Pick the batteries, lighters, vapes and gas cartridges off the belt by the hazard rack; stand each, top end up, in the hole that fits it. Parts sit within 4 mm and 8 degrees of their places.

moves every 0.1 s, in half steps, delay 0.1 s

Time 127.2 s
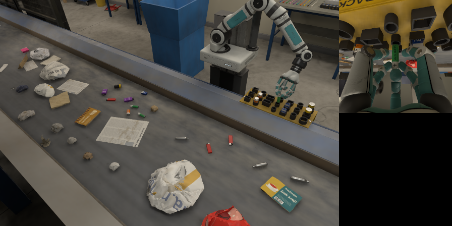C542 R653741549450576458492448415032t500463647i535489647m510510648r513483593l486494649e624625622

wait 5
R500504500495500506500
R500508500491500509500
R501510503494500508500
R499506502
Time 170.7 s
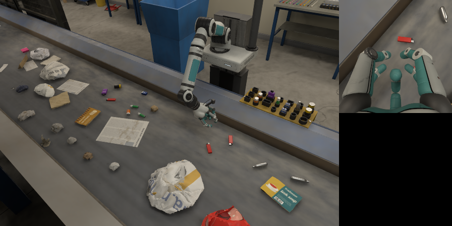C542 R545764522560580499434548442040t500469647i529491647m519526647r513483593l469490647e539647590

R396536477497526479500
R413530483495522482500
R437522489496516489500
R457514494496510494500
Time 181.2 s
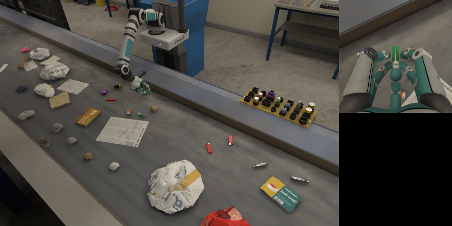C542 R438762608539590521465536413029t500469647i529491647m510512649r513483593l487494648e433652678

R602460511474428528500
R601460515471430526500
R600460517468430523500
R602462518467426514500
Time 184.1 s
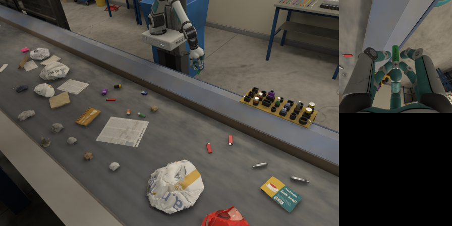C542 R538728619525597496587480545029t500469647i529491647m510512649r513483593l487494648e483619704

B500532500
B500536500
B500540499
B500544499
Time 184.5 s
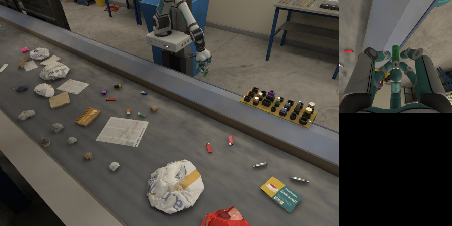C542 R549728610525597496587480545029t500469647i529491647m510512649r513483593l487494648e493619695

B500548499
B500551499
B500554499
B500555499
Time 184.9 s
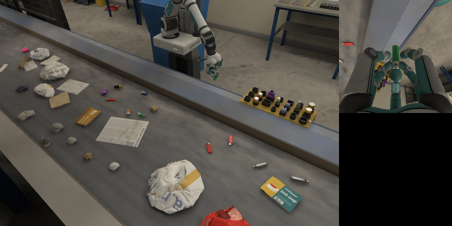C542 R563728598525597496587480545029t500469647i529491647m510512649r513483593l487494648e508619682

B500557499
B500558500
B500558500
B500558499
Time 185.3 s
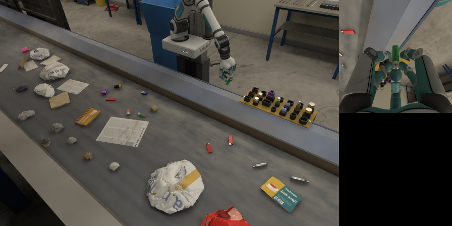C542 R582728582525597496587480545029t500469647i529491647m510512649r513483593l487494648e527618666

B500557499
B500556499
B500554499
B500552499
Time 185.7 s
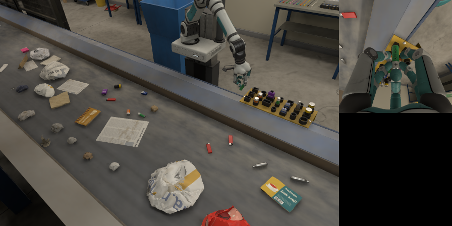C542 R603728564525597496587480544029t500469647i529491647m510512649r513483593l487494648e546618651

B500549499
B500546499
B500542500
B500538500
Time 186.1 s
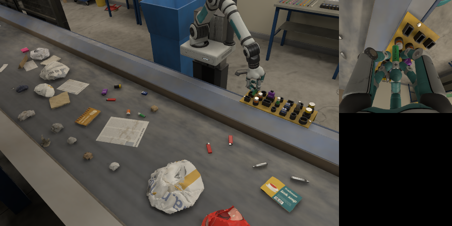C542 R618728551525597496587480544029t500469647i529491647m510512649r513483593l487494648e563618637

B500534499
B500529499
B500523500
B500518500
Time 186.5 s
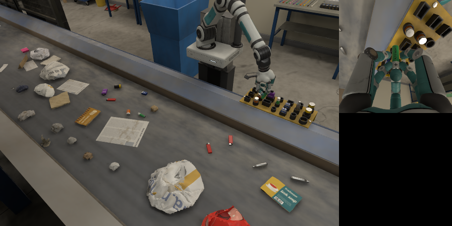C542 R629728541525597496587480544029t500469647i529491647m510512649r513483593l487494648e574618627

B500513500
B500508500
hold
hold
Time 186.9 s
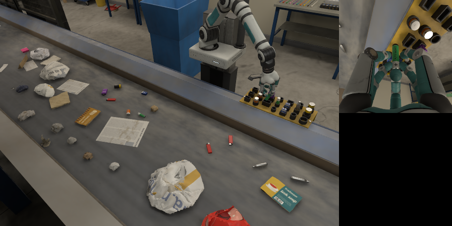C542 R632728538525597496587480544029t500469647i529491647m510512649r513483593l487494648e579618623

hold
hold
hold
R506504501499500488500
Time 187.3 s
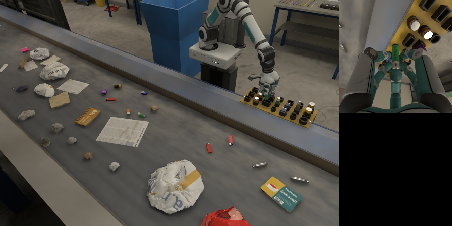C542 R632728539525597496587480544029t500469647i529491647m510512649r513483593l487494648e579618623

R513508501497500477500
R515514500496500470500
R521518498494500464500
R521526498494500464500
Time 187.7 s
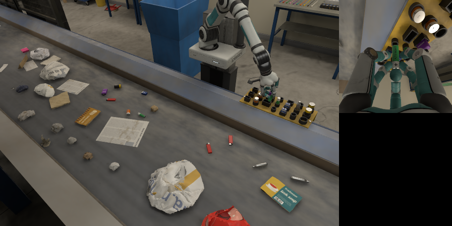C542 R636730538541591494583466545029t500469647i529491647m510512649r513483593l487494648e577618622

R519532498495500467500
R512536499496500476500
R506534501496500485500
R502526501500500491500
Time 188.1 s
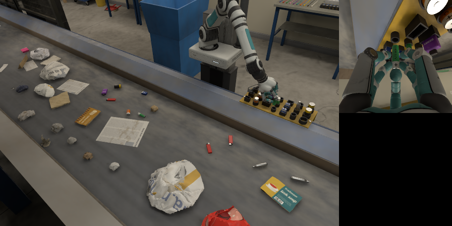C542 R640737537559580491574451546029t500469647i529491647m510512649r513483593l487494648e576621618

R501516503
R498508504
hold
hold
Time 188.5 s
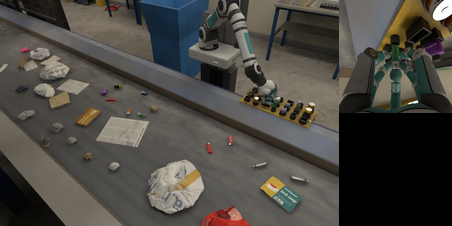C542 R641741537561579491573449546029t500469647i529491647m510512649r513483593l487494648e576624615

hold
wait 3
R501502503499500497500
R501506503498500495500
R499508502
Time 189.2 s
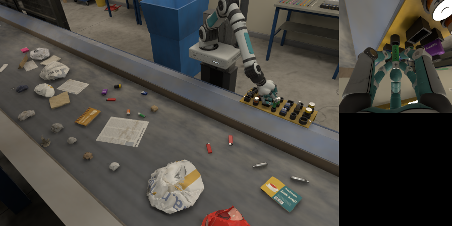C542 R641741537561578491572449546029t500469647i529491647m510512649r513483593l487494648e576624615

R499506502
R499506502
R500510504
R498520504
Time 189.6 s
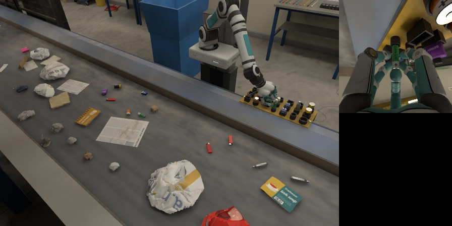C542 R641743537563577491572448546029t500469647i529491647m510512649r513483593l487494648e576625614

R499528502
R499520502
R498510504
R498502504
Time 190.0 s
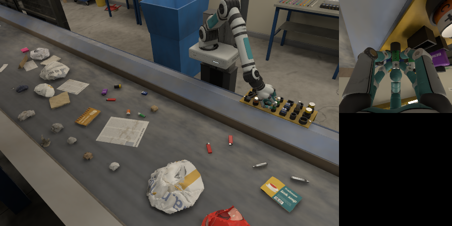C542 R641748537563577491571448546029t500469647i529491647m510512649r513483593l487494648e577627611

hold
hold
Rm504505500l494498500
hold
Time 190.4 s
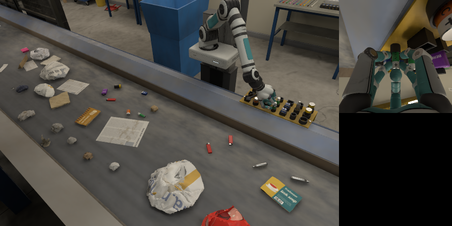C542 R641749537563577491572448546029t500469647i529491647m510512649r513483593l487494648e577628611

Rm504505500l494498500
R501498503m503505500l493498500
Rm501503499l495499500
Rm500502499
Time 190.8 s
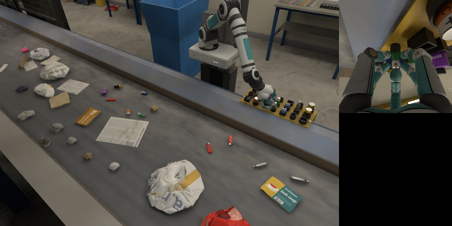C542 R641749537563577491572448546034t500469647i529491647m515518648r513483593l479492648e577628611

Rm500501499l498501500
Rm500501499l499501499
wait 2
R499472502
R498446504
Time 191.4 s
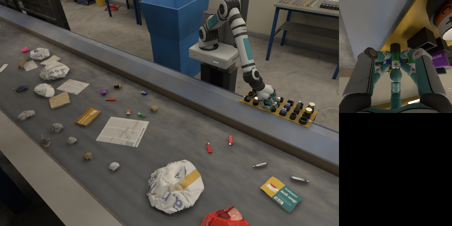C542 R641749537563577491572448546035t500469647i529491647m514519647r513483593l477492647e577628611

R494434504
R489438506500504500500
R476454509501510503500
R456476515501518507500
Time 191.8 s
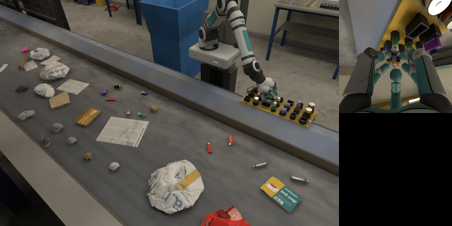C542 R639735537562578489573448545035t500469647i529491647m514519647r513483593l477492647e575622617

R421496524504534511500
R389510531506546516500
R373518537507552519500
R373520539511554518500
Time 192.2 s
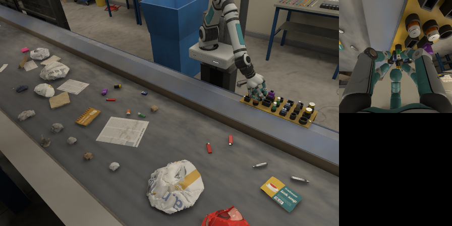C542 R620736542550583476586454521035t500469647i529491647m514519647r513483593l477492647e569614627

R374522541514554517500
R374522541514552517500
R375522542517552516500
R375522544518552515500
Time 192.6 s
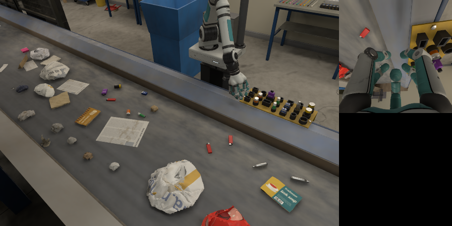C542 R592740550529591469592465481035t500469647i529491647m514519647r513483593l477492647e563608636

R374524546518554513500
R375524549521554512500
R375522549522552510500
R374522550521552507500
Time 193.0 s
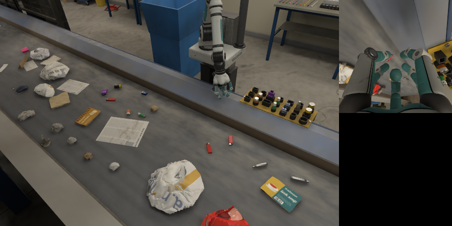C542 R565746560510596475579477443035t500469647i529491647m514519647r513483593l477492647e558606640

R374522550522552505500
R375522553523552504500
R376522556523552502500
R377522558522552499500
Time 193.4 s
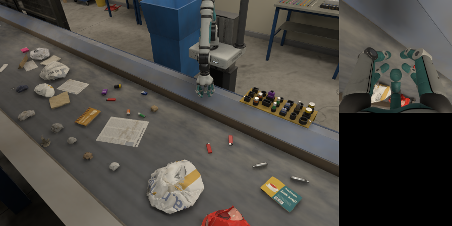C542 R538751571502599489551489415035t500469647i529491647m514519647r513483593l477492647e551607639

R377522558519552498500
R378522561517552497500
R379522564515550496500
R380522566513550495500
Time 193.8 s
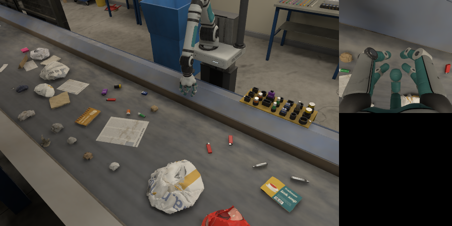C542 R512756584504600501515501401035t500469647i529491647m514519647r513483593l477492647e539610636

R379524568514552493500
R380524571512552492500
R382522572510552492500
R383522574510552492500
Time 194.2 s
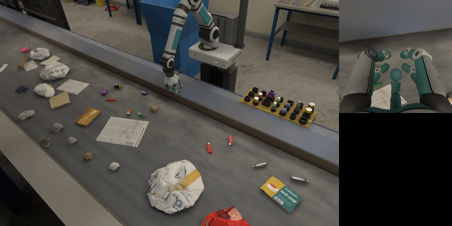C542 R486761599512599507478510403035t500469647i529491647m514519647r513483593l477492647e523615636

R383524574509552491500
R385524575508552488500
R386524578506552487500
R388524581505552489500
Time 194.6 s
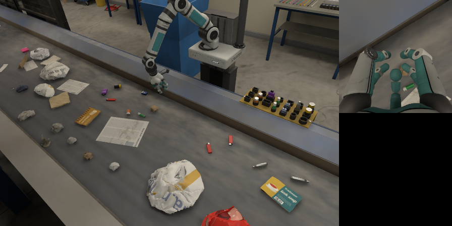C542 R462766615524597506443519420035t500469647i529491647m514519647r513483593l477492647e505624641

R390524582503552488500
R392522583501552487500
R394524584499554487500
R398524583499554487500
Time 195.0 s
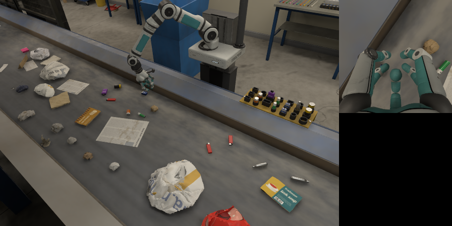C542 R438771632534594496419527448035t500469647i529491647m514519647r513483593l477492647e488637651

R411520576498546490500
R427516564498538495500
R449512545499530497500
R467508529499520497500
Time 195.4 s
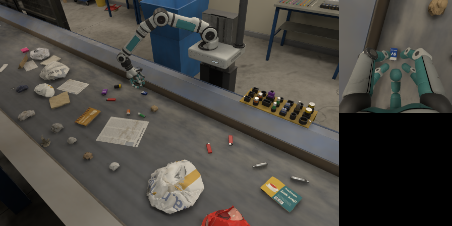C542 R421775646538591484409533474035t500469647i529491647m514519647r513483593l477492647e476653664

R484502515498510499500
hold
hold
hold
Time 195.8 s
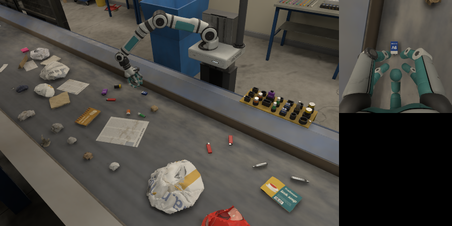C542 R416776650538590479408534483035t500469647i529491647m514519647r513483593l477492647e474658667

hold
hold
R505498498
hold
R503498497
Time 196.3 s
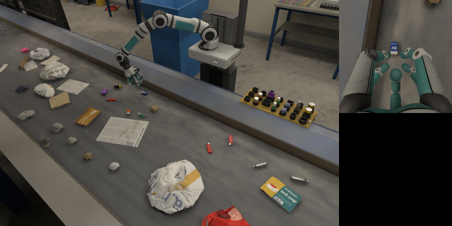C542 R416776650537590479408534482035t500469647i529491647m514519647r513483593l477492647e474657667

hold
hold
Rt500487500i511496500m502504500l496499500
Rt500484500
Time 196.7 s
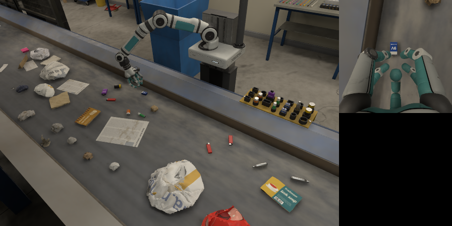C542 R416776649537590479408534482035t500469647i530491647m515520647r513483593l477492647e474657667

Ri511496500m502503500
Ri508497500
hold
hold
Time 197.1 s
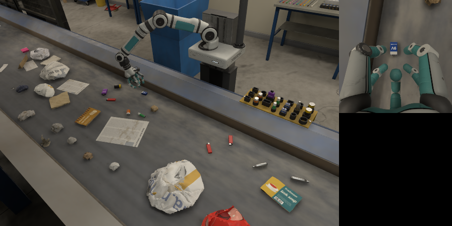C542 R416776649537590479408534482048t500454647i542486647m516523647r513483593l473491647e474657667

hold
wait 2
R518514495502500501500
R533532491
R541546488
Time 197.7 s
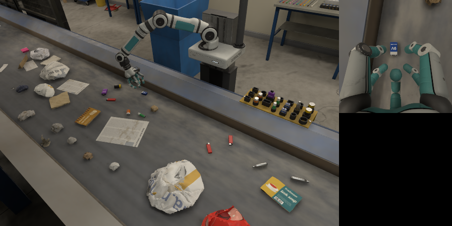C542 R417777649537590479408534482048t500453647i544485647m517523647r513483593l473491647e474657666

R535552490
R522548495
R510536498
R504524500
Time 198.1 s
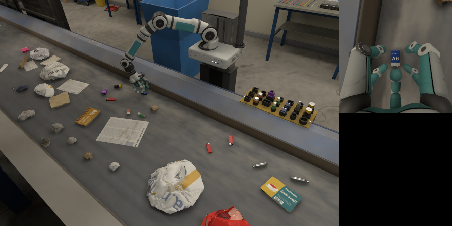C542 R424787647537591480408534483048t500453647i544485647m517523647r513483593l473491647e473660665

R502514501
hold
hold
hold
